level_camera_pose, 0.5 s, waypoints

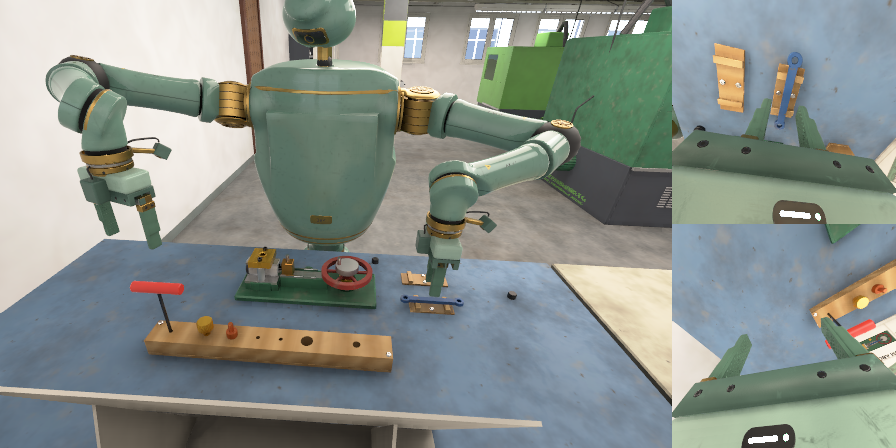R -356 293 507, 0 100 0, 92 0 -40, 98. L 205 412 534, 0 100 0, -10 0 -100, 36. Base. Camera 473, 1 46 89, 100 -2 0
R411573377500600500592500460098 L551603384500600500490500400036 B500500500

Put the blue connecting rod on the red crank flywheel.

L552603383500600500493500400036
